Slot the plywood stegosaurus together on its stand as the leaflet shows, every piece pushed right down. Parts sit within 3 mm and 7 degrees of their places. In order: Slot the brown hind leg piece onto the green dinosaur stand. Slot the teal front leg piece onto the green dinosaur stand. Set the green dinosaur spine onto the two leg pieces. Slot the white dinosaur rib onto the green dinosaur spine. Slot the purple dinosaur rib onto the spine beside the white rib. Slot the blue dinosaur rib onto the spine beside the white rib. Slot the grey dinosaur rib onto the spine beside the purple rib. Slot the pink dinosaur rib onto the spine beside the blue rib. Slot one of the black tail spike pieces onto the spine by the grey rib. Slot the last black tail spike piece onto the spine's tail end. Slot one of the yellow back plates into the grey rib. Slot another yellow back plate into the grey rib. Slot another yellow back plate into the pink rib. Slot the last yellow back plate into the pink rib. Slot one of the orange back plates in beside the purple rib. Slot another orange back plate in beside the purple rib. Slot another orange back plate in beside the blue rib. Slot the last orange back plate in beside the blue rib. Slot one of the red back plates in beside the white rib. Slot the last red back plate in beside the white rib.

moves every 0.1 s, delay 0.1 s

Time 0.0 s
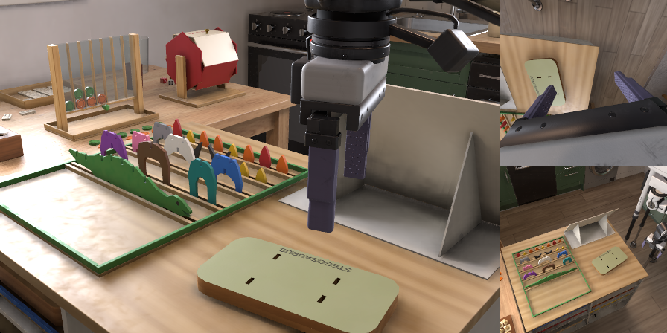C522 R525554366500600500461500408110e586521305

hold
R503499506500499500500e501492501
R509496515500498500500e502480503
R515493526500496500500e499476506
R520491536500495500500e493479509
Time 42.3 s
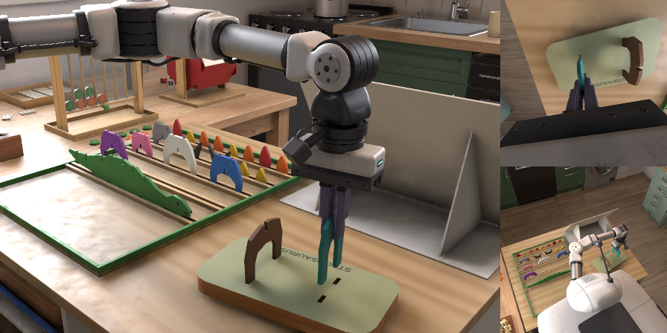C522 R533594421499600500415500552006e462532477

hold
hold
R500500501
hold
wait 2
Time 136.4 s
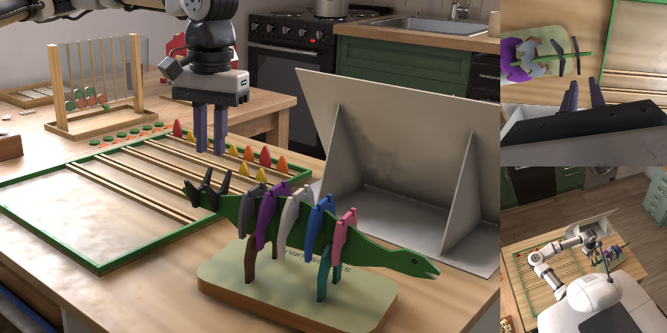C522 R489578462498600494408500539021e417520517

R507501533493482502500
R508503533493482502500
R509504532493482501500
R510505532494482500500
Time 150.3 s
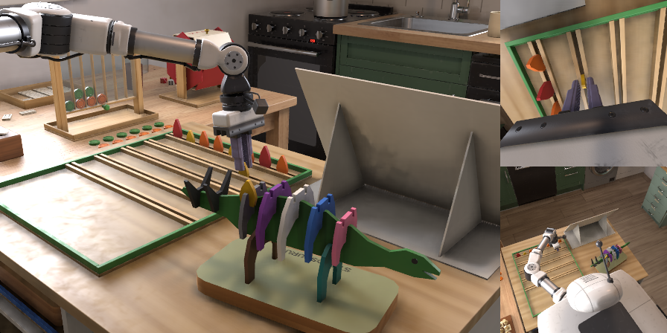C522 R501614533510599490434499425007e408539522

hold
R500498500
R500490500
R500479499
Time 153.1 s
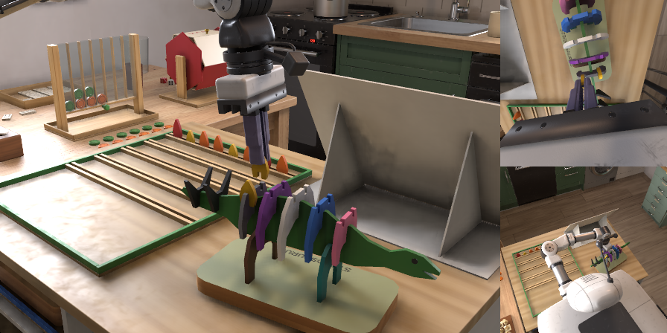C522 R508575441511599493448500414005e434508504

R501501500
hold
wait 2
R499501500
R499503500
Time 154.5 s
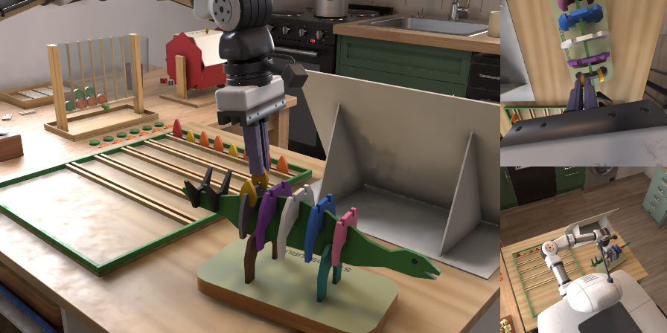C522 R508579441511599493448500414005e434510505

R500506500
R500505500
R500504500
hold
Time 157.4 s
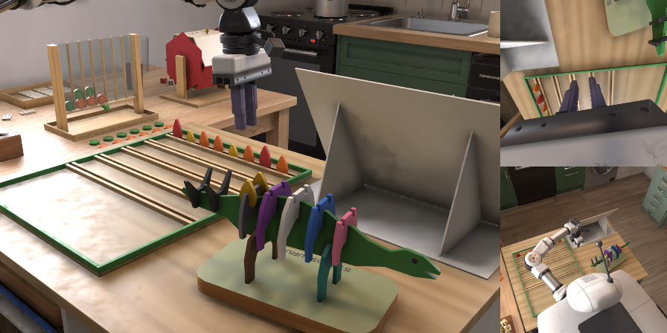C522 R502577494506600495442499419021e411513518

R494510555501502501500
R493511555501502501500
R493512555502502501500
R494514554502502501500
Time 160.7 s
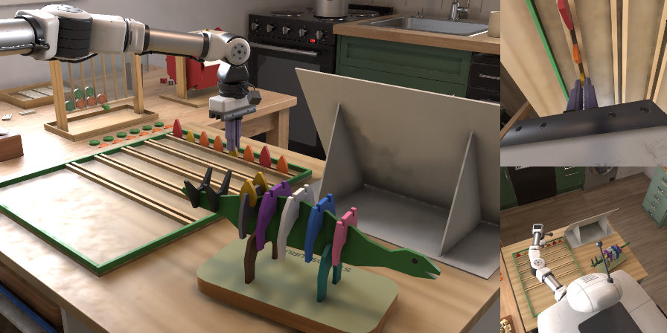C522 R494614563500600499434499425005e418539518

R501485500
R502471497
R503458491
R504451482
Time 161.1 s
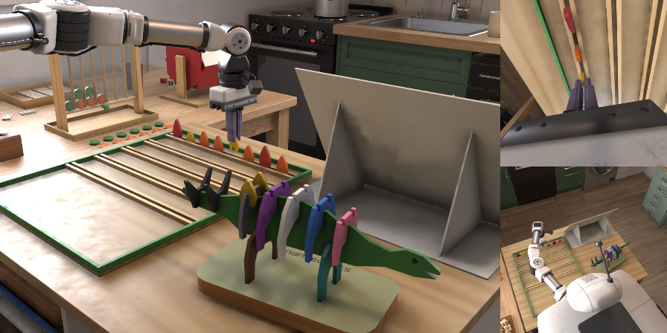C522 R495606562500600500434500425005e418536518

R507450471500499500500
R509456462
R510463456500498500500
R511470452
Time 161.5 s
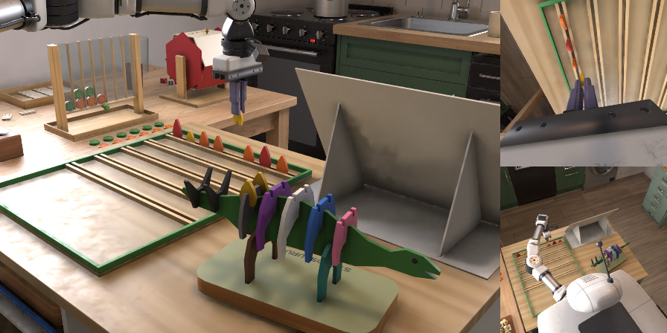C522 R498587550500600500434500425005e413525519

R513474448499498501500
R514479446499498501500
R515481445
R515483444500498500500
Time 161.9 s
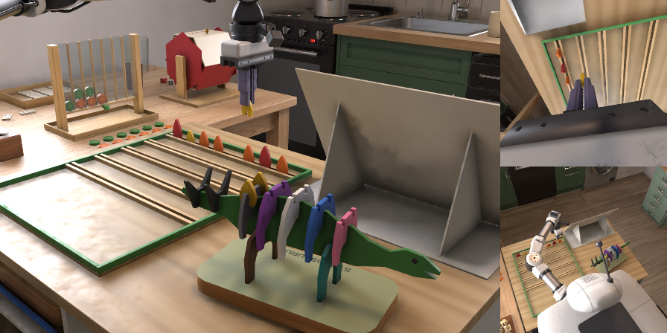C522 R503577529500600500437500423005e414517518

R515485443
R516488442499498500500
R516490443499498500500
R516492444500498500500
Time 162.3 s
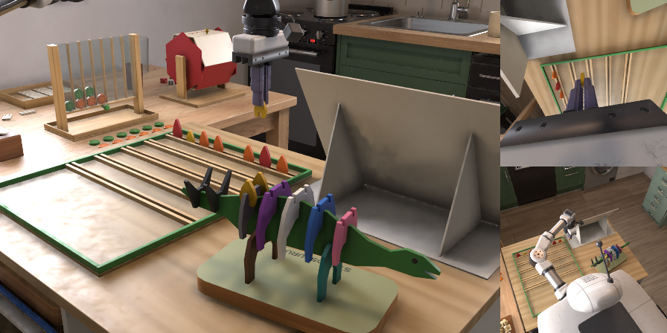C522 R510571505500600500439500421005e419512514

R515493446500498500500
R515494446
R515496445499498500500
R515497444
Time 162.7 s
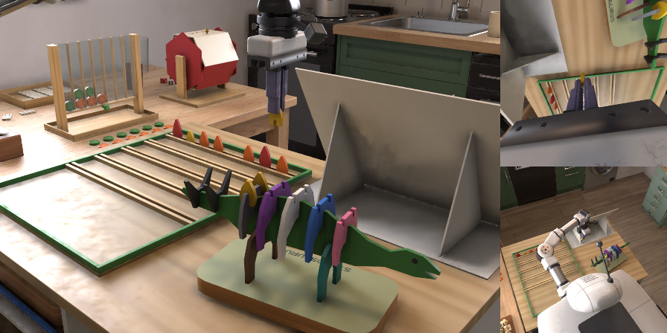C522 R516568483499600500441500419005e429509508

R514498444500498500500
R514499443500498499500
R514501443500498499500
R515503443500498500500
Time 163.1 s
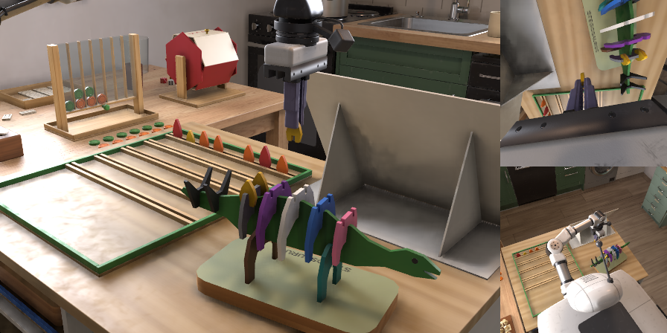C522 R522567459500600500443500418005e440508500

R516503443500498500500
R515504443500498500500
R514505444500498500500
R513507446500498500500
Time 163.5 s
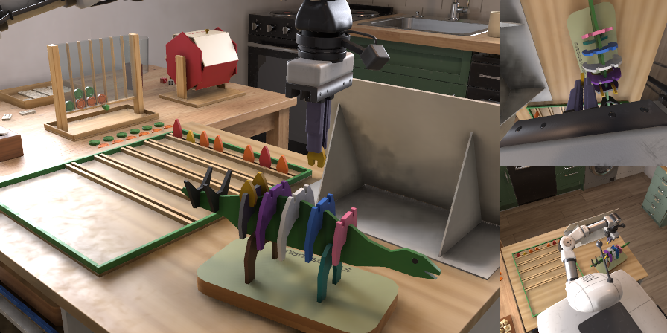C522 R529569436499600500446500416005e452509486

R512509450
R510512460499499499500
R507514474499499499500
R505513487
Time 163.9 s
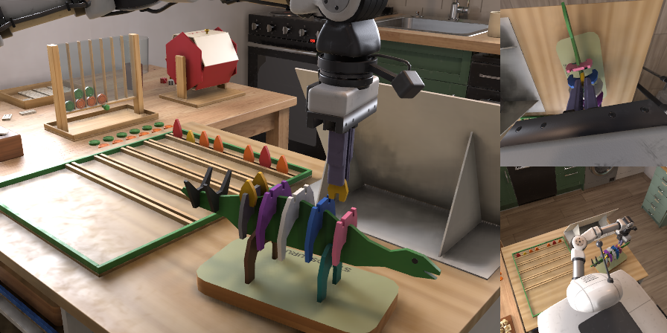C522 R533573417500600500447500415005e461511472

R502509494
R501505499
R500503501
hold
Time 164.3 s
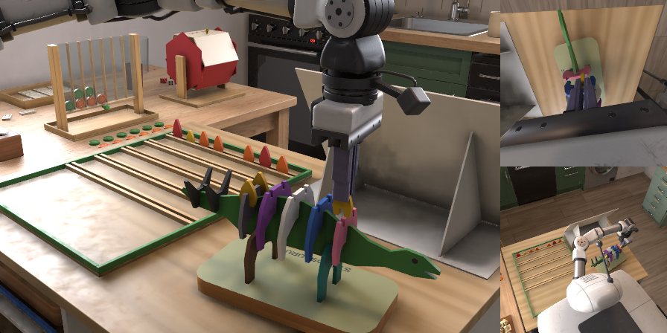C522 R534576415500600500448500415005e463514470

hold
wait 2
R500501501
R500503501
R500506501
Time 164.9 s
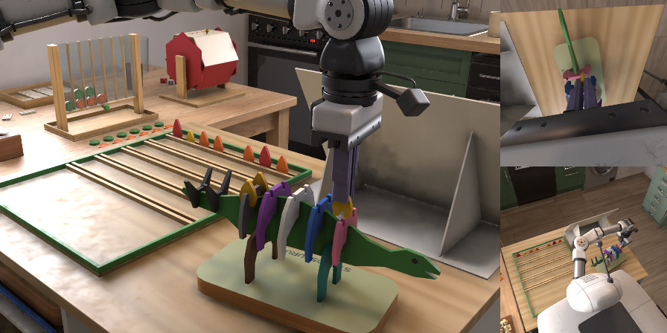C522 R534577415500600500448500415005e463514470

R500506501
R500506500
R501506500
R500507499
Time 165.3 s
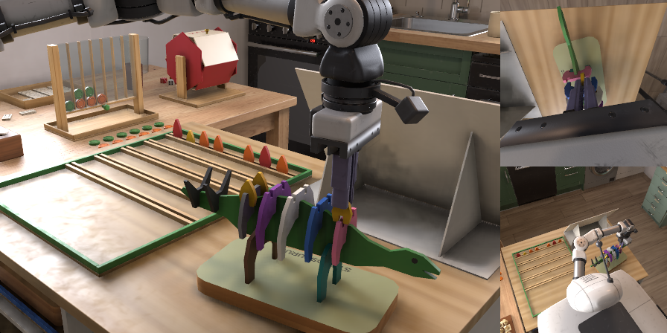C522 R534579416500600500448500415005e463515471

R500506499
R499506499
R500506500
R500506500
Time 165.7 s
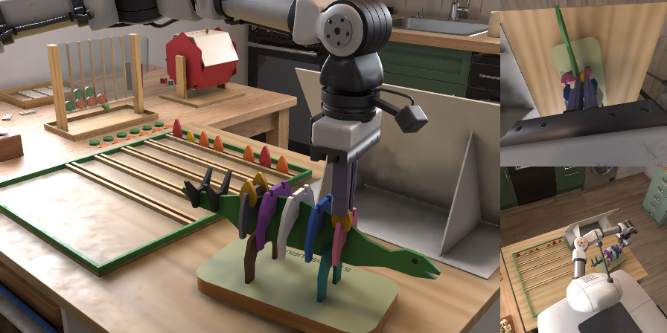C522 R534582415500600499448500415005e463516470

hold
hold
hold
R500502501
R500504501500500500516
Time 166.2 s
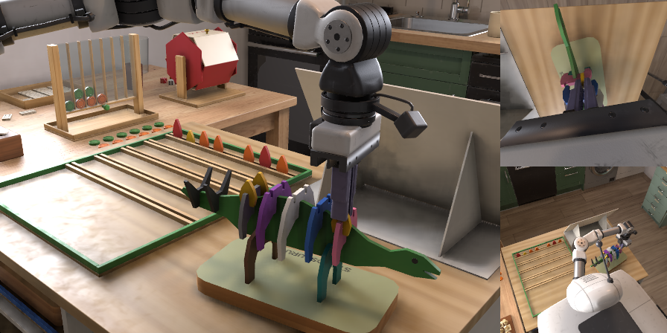C522 R534583415500600500448500415005e463517471

hold
hold
hold
hold
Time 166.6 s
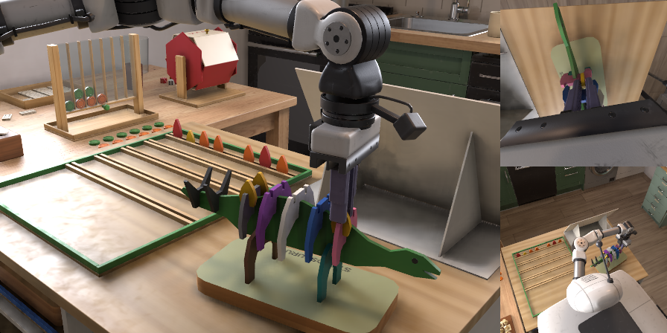C522 R534584415500600500448500415017e463517471

R500500500
R500498500
R500491500
R500482502500499500500
R496479512500494500500
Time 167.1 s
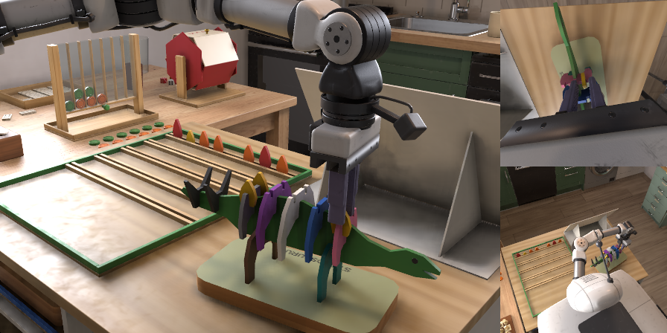C522 R534583415500600499448500415021e463517471

R491483525500487499500
R486488539500481499500
R483491548499476498500
R481494553499473498500
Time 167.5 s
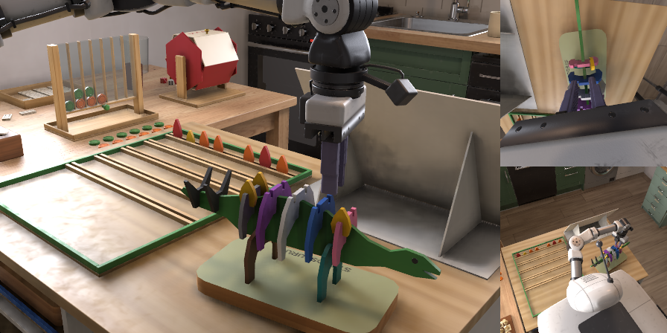C522 R531576424501600500462500408021e458512478

R481497553499473498500
R480500554500473499500
R479502556500473499500
R478503557501473498500
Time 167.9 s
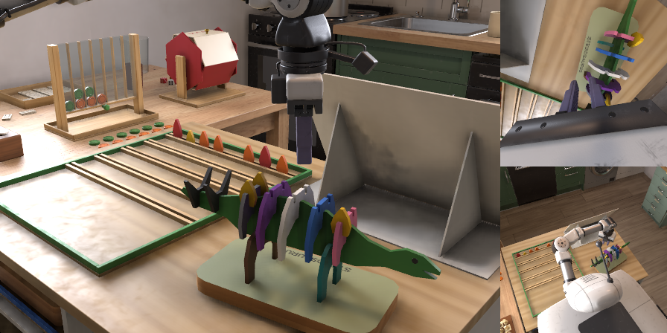C522 R523574446505600500499500400021e445507495

R479504556501473498500e464499529
R478505555501473498500e464507529
R478506556501473498500e464506526
R479505556501473498500
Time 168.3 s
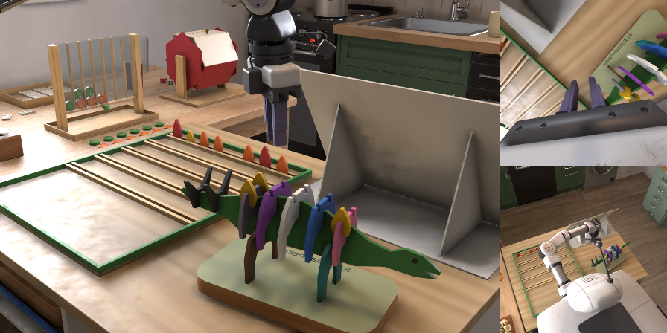C522 R514576469507600503538500407021e429506507

R481504555501473499500
R481505556502473499500
R480506557502473499500
R479507557502473499500
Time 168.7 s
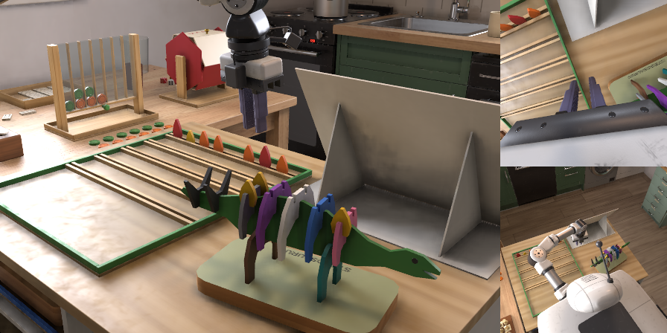C522 R506578492508599507570500429021e416506514

R480508558502473499500
R480508557502473499500
R479507556503473499500
R478508555503473500500
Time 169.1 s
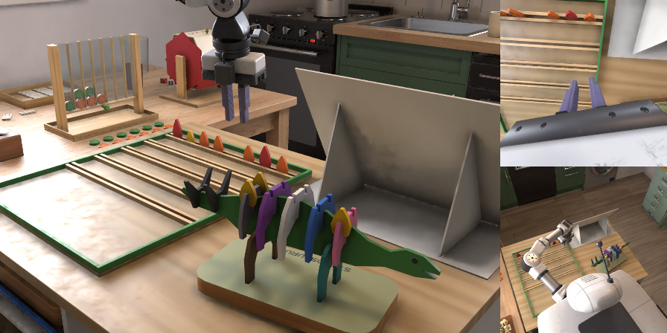C522 R497581516505599512592500460021e406505517

R479510554503473500500
R480512554502473500500
R481512554503474500500
R480513553503474500500
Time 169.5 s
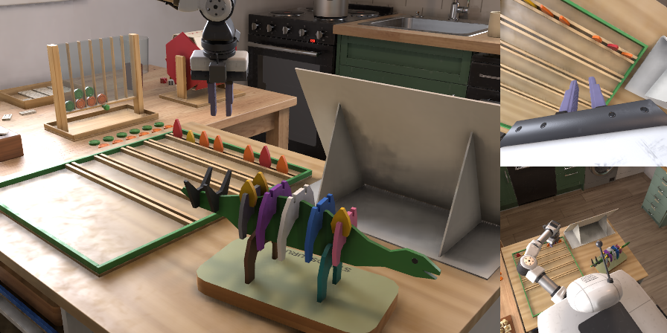C522 R488585538500599517600501498021e401507519

R478514552503474500500
R477515553502473501500
R478515554502474501500
R479517552503474501500
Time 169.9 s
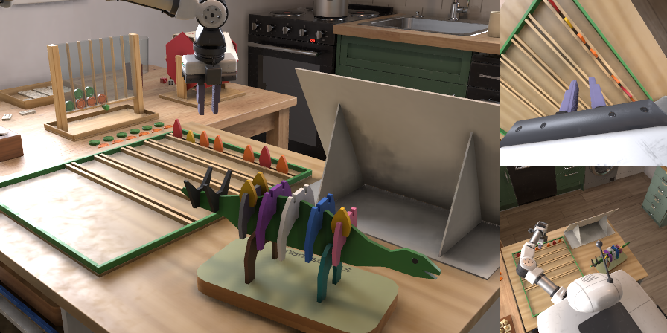C522 R479591560492598518593501535021e400512521

R480519550503475501500
R483521544502478501500
R486523536502482501500
R491522524502488501500
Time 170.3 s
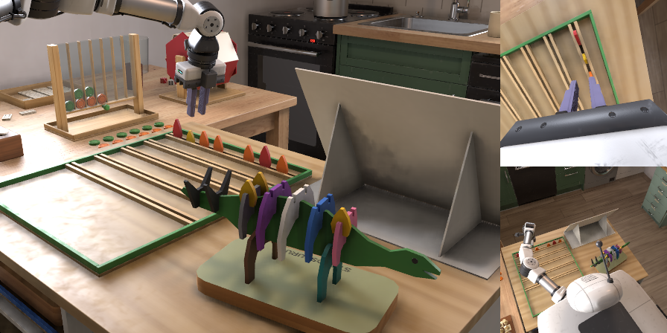C522 R471598581485597517575501566021e406522521

R495519514501494501500
R499512506
R500506502
R500502500501500500500
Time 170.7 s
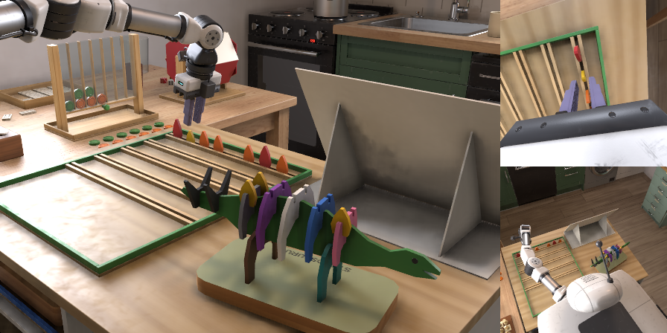C522 R468606588481597516567501574021e412530520

hold
R500500500
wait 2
R499508500
R497516501
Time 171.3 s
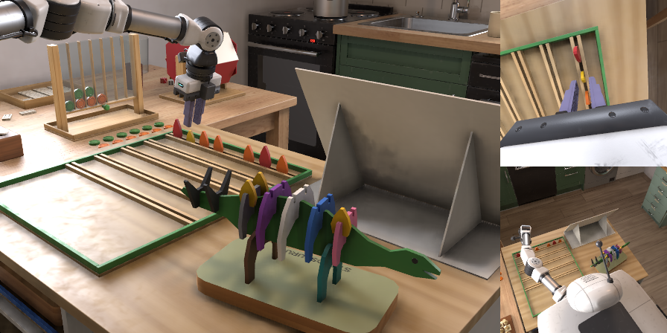C522 R468606588481597516567500574021e412530520

R496519501
R497515502500501500496
R498509501
R499505501
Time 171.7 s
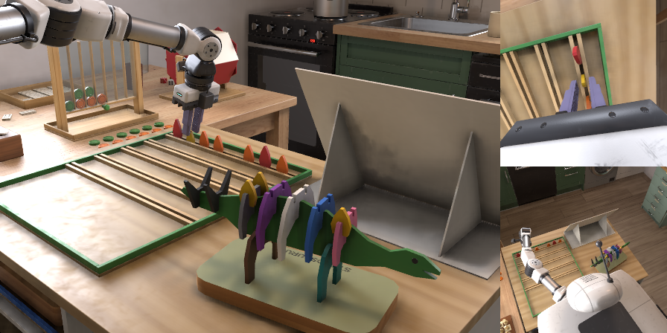C522 R467613588481597516567500574021e412533520

R500501501500500500506
hold
hold
R500500499500500500483
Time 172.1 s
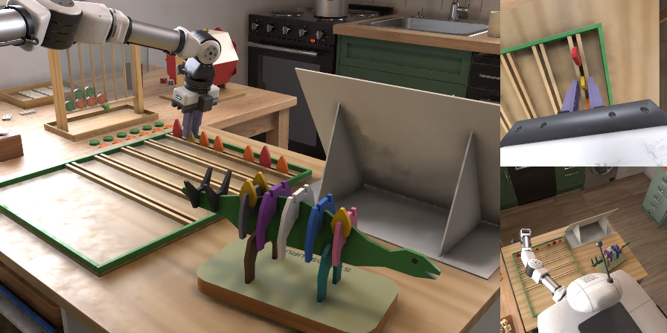C522 R466614588481597516567501574017e412534520

hold
R500500500
hold
hold
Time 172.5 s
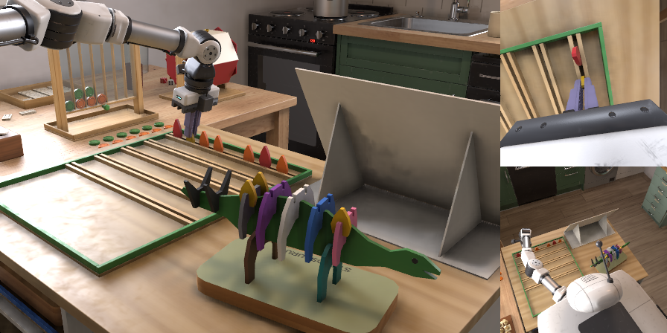C522 R466614588481597516567501574005e412534520

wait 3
R500490500
R501478498500501500500
R505465491500505500500
R508459481500510500500
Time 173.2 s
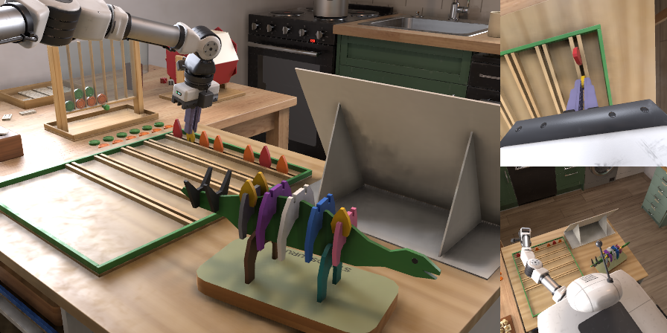C522 R467610588481597516568501574005e411532521

R513459470500515500500
R517463462499520500500
R521470456499523500500
R522474452499524500500
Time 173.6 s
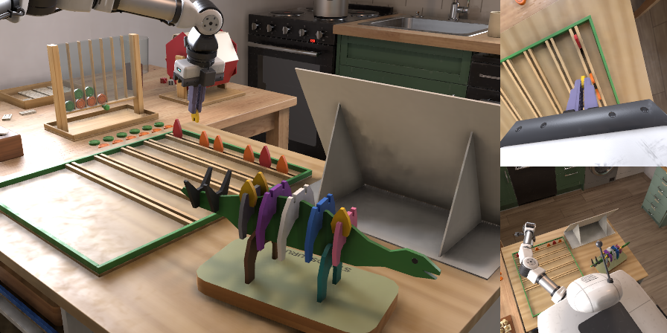C522 R472594577485597520581500558005e404517521

R521479450499525500500
R522481449499526500500
R523483449499526500500
R524484449499526500500e499493498
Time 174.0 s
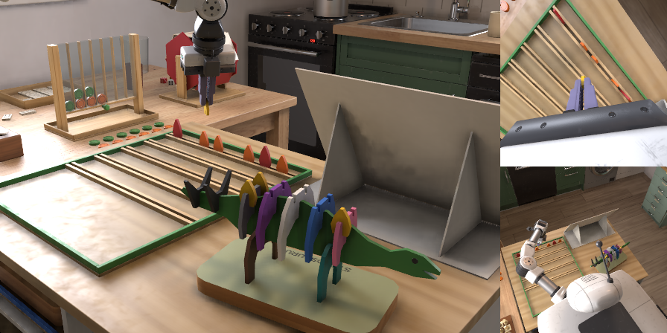C522 R481584557493597524596500527005e400507520

R524486449499526500500e500501500
R523489449499527500500e502502500
R524489449500527500500
R525489448500527500500
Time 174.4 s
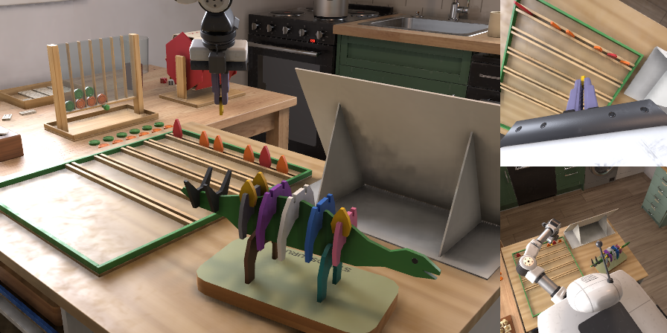C522 R490578536502597524599500489005e400505519

R525490448500527500500e515505498
R525491448499527500500e516513500
R524493448499526500500e518511498
R523493447500527500500
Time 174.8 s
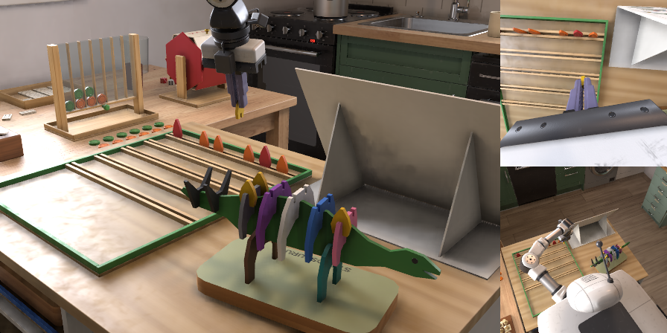C522 R501574515511597522588501452005e406507518

R523493446500527500500
R523494447499527500500
R523495447499527500500
R522495447499527500500
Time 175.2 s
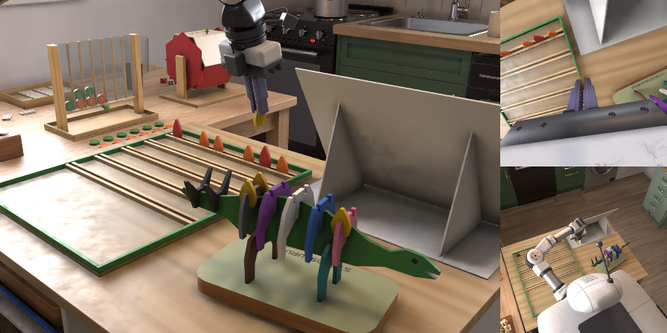C522 R510571493518597516563501423005e415508515

R522496446500527500500
R522497446500527499500
R523499445500527499500
R524500445499527500500
